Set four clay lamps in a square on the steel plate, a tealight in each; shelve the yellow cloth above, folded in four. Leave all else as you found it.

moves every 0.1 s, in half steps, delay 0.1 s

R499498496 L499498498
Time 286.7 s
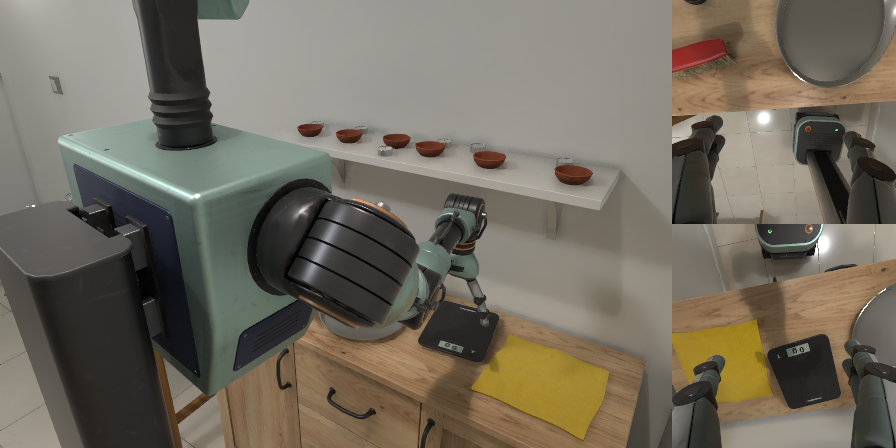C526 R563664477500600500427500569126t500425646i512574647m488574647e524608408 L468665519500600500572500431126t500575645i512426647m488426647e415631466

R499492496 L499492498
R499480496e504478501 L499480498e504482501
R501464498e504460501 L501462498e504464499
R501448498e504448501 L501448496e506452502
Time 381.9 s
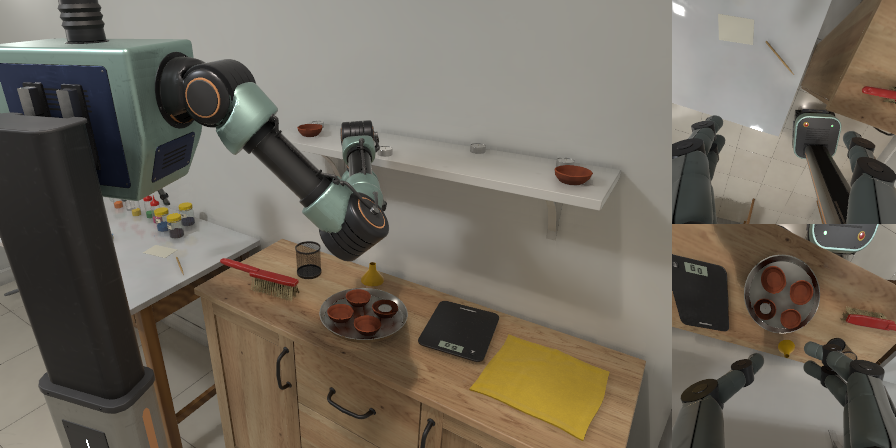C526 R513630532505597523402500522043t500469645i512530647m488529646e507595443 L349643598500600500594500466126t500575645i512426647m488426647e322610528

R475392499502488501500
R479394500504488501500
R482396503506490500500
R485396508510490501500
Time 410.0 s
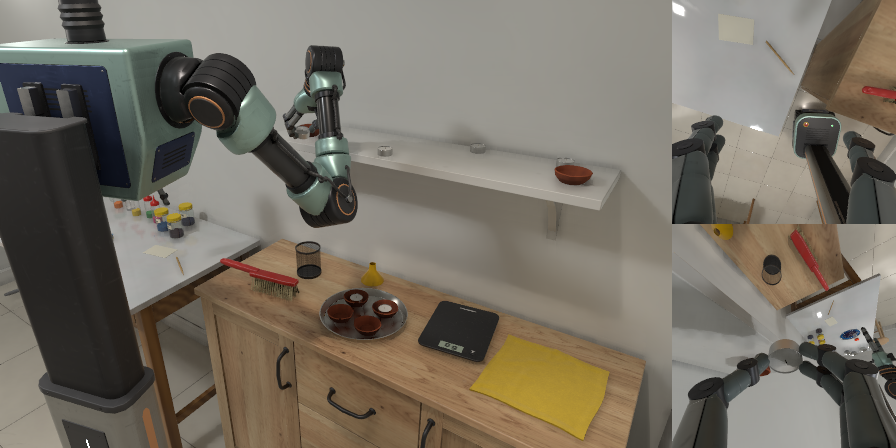C526 R477583560473578556410500457032t500476645i512524646m488524646e493601482 L349643598500600500594500466126t500575645i512426647m488426647e322610528

R516584459479502492500t500503499i500497499m500497499
R518590466481508492500
R519592470483514493500
R521588471485516494500i500498500
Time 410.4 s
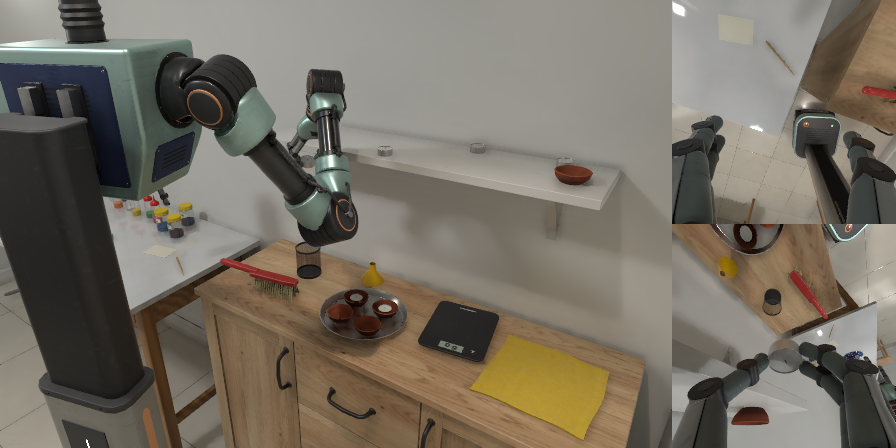C526 R480601552479586546409499460032t500475645i512524646m488524646e493605470 L349643598500600500594500466126t500575645i512426647m488426647e322610528

R521590471485518494500
R522592473487520496500
R522592475488522497500
R523592478490524497500
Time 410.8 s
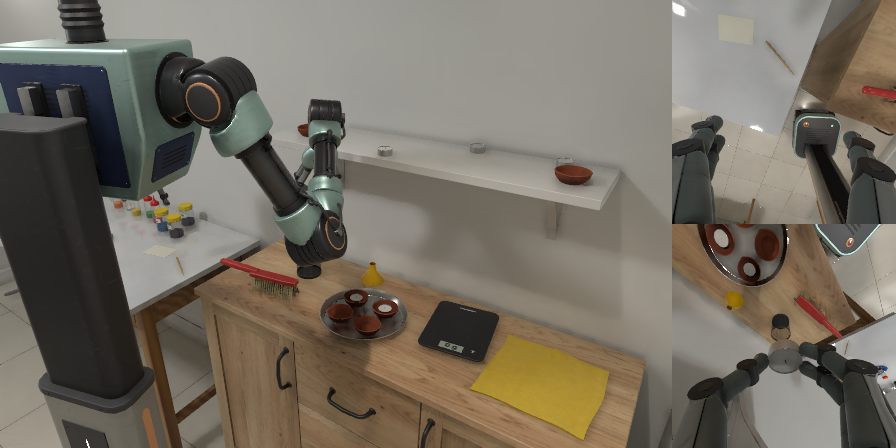C526 R485620547487591539404499472032t500475645i512525646m488524646e487610459 L349643598500600500594500466126t500575645i512426647m488426647e322610528

R521590477492524498500i500497499
R522590475492524498500
R521590473492524498500
R522590473492526498500
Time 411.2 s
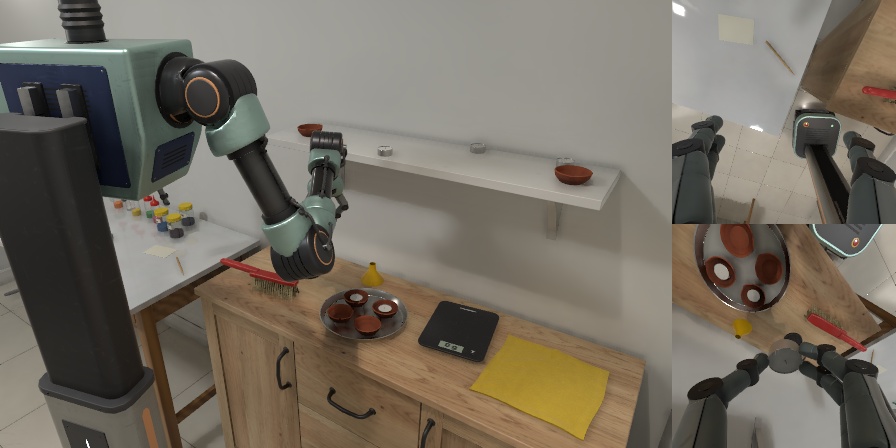C526 R490639542495594535401499489032t500475645i512524646m488524646e482613449 L349643598500600500594500466126t500575645i512426647m488426647e322610528

R519588477494526498500t500504499
R517588478494524498500t500505499m500496499
R517590478496524499500i500497499
R518592474496524501500
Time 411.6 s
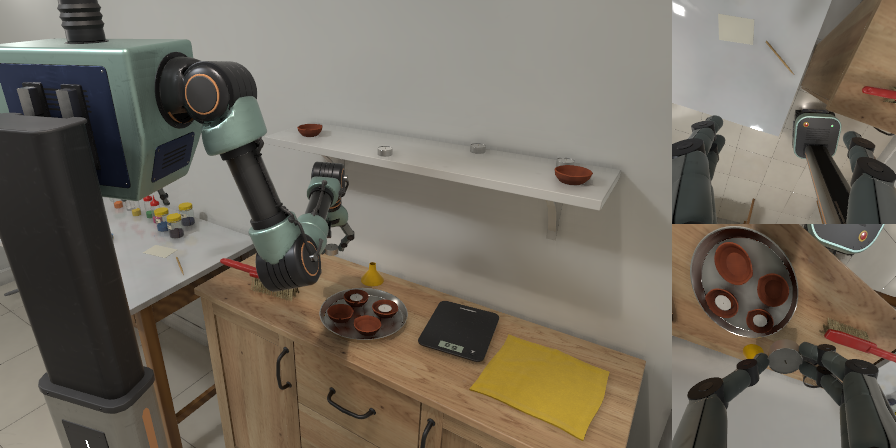C526 R494658537501595531400499506032t500475645i512524646m488524646e475615444 L349643598500600500594500466126t500575645i512426647m488426647e322610528

R516586475498522501500i500496499
R515580477498520499500
R512572481498518499500
R507564483498516499500
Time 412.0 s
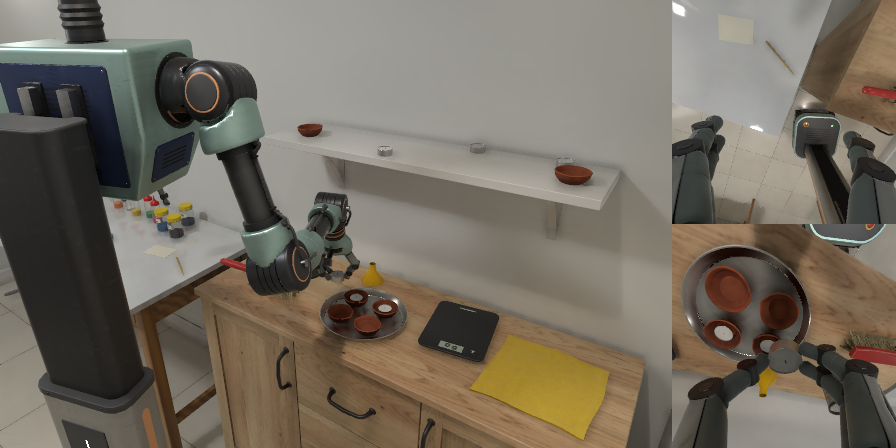C526 R497676533505596528402499522031t500476645i512524646m488524646e471615441 L349643598500600500594500466126t500575645i512426647m488426647e322610528

R503554488498512499500
R503548490t500503500i500498500m500497500
R501540496
R501534496
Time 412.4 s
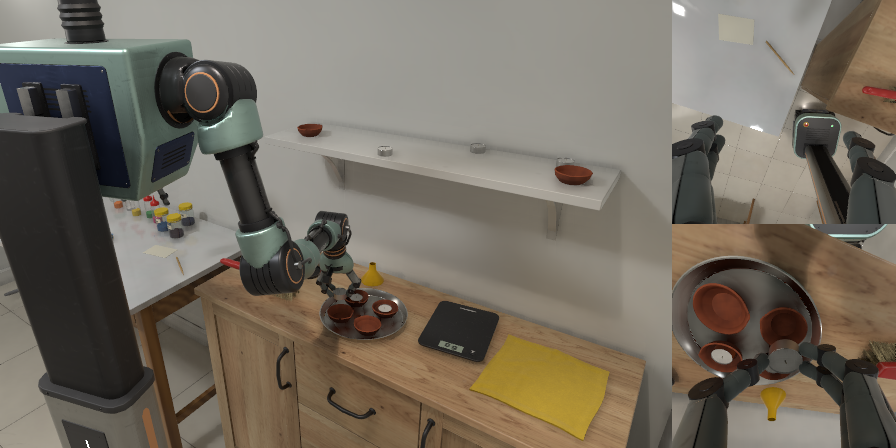C526 R498688531507596526404499528032t500475646i512524646m488524646e468616442 L349643598500600500594500466126t500575645i512426647m488426647e322610528

R501524498
R501516498
R499508498
hold
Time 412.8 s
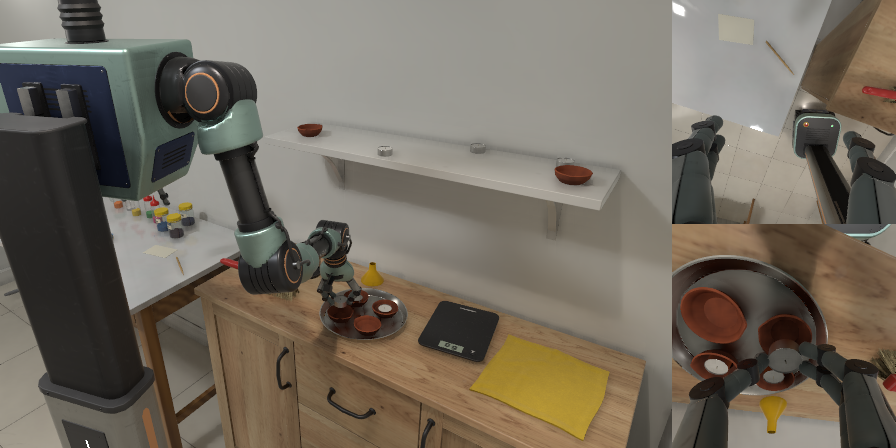C526 R499693531507596526404499528032t500475646i512524646m488524646e467617443 L349643598500600500594500466126t500575645i512426647m488426647e322610528

hold
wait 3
R500498500
R499498502
hold
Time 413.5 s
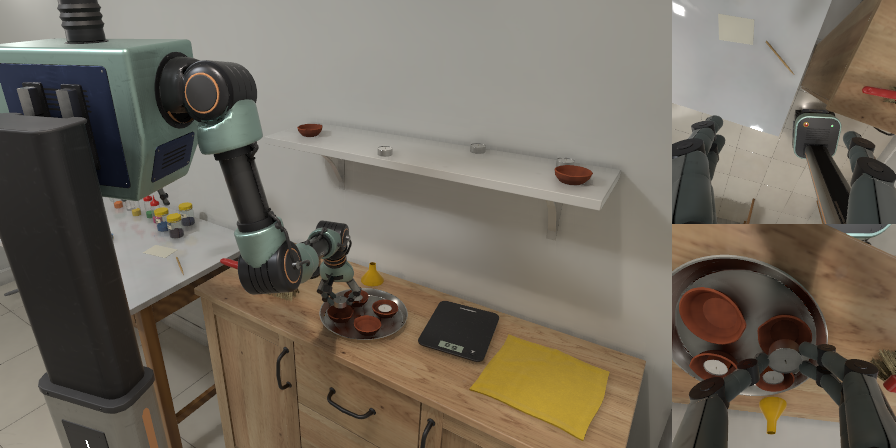C526 R499693531507596527404499528032t500475646i512524646m488524647e467617444 L349643598500600500594500466126t500575645i512426647m488426647e322610528

R498500499
hold
hold
R497506495
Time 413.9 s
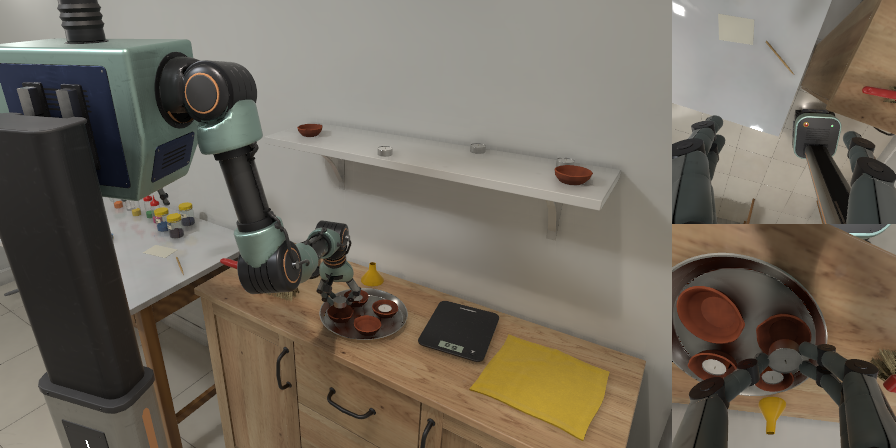C526 R498693531507596527404499528032t500475646i512524646m488524647e467617444 L349643598500600500594500466126t500575645i512426647m488426647e322610528

R496514493
R496520491
R500518494
R501516496
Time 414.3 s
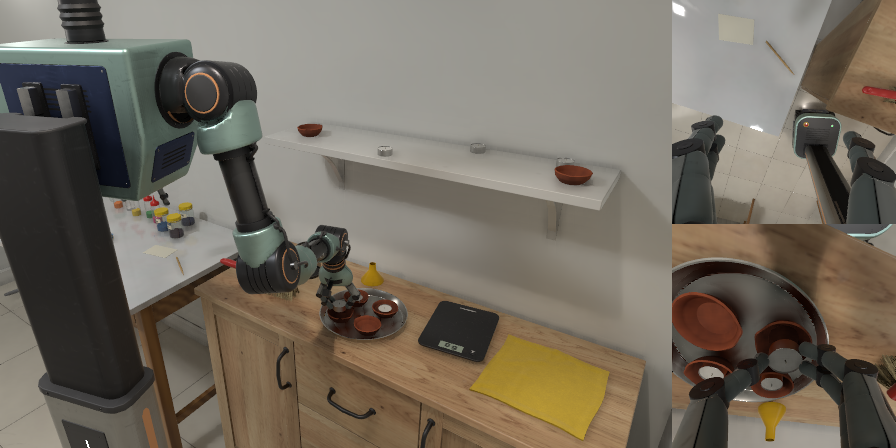C526 R498696530507596527404499528032t500475646i512524646m488524647e466617444 L349643598500600500594500466126t500575645i512426647m488426647e322610528

R500514500
R498510499
R498506499
hold
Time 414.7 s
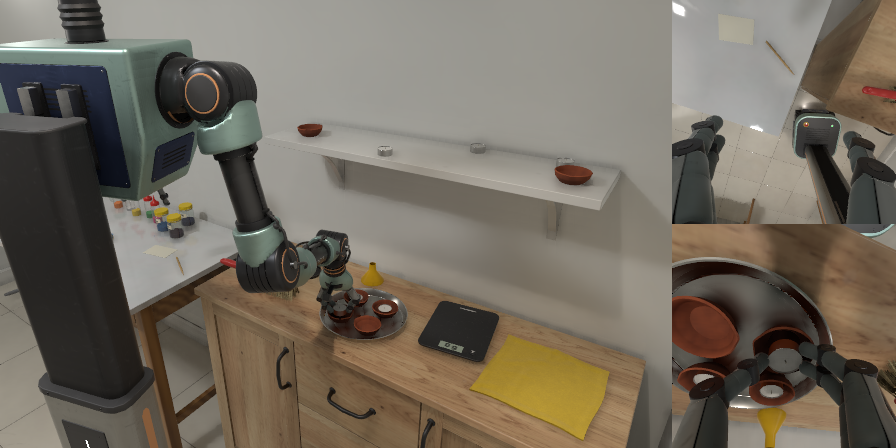C526 R498699530507596527404499528032t500475646i512524646m488524647e466617445 L349643598500600500594500466126t500575645i512426647m488426647e322610528

hold
hold
Rt500502500i500499500m500499500
Rt500501500i500500501m500500501
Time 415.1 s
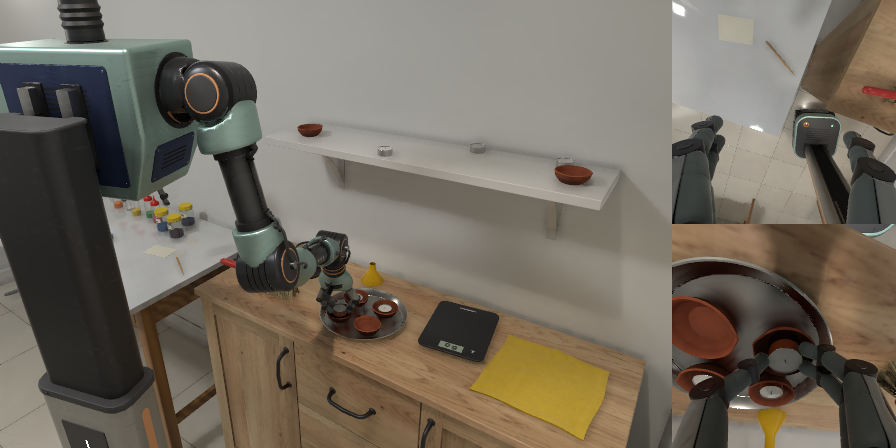C526 R498699530507596527404499528032t500475646i512524646m488524647e465617445 L349643598500600500594500466126t500575645i512426647m488426647e322610528

Rt500498500i500502500m500502500
Rt500497500i500503500m500503500
Rt500495500i500505500m500504500
Rt500494500i500507500m500504500
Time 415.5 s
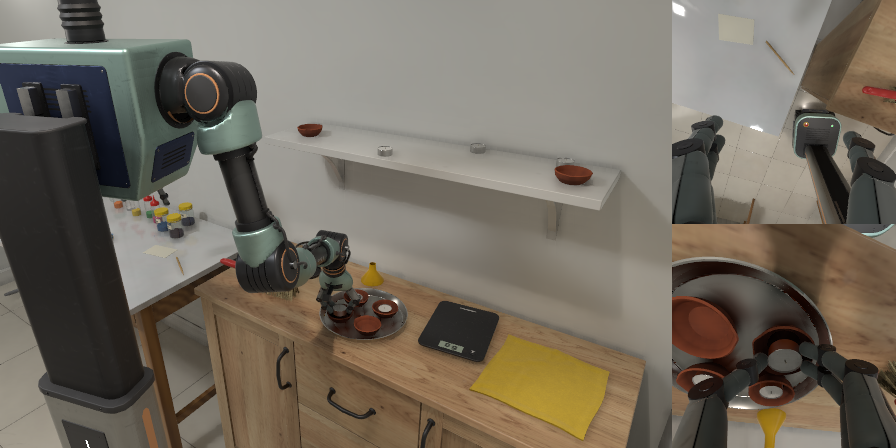C526 R498699530507596527404499528035t500474646i512525646m488526647e465617445 L349643598500600500594500466126t500575645i512426647m488426647e322610528

Rt500494499i500508500
Rt500494499i500508500
Ri500509501
Ri500509501
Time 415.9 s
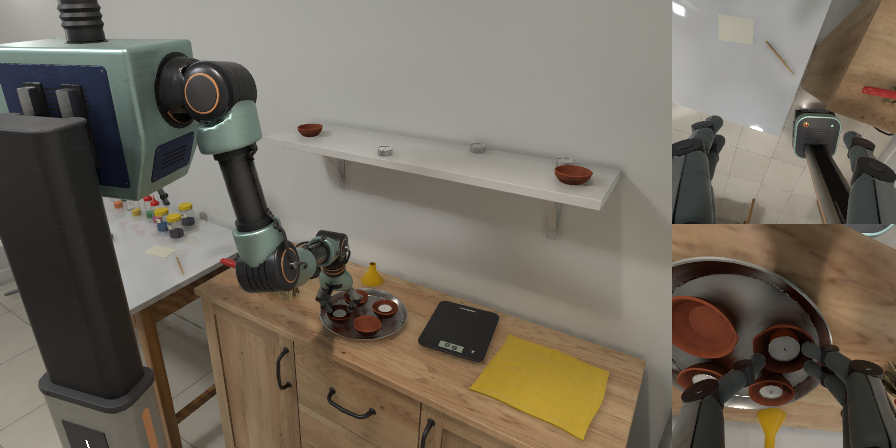C526 R498699530507596527404499528041t500471645i512527645m488529647e465617445 L349643598500600500594500466126t500575645i512426647m488426647e322610528

Rt500498500i500507501
Rt500501500i500501500m500499499
Rt500505500i500495500m500496499
Rt500506500i500494500
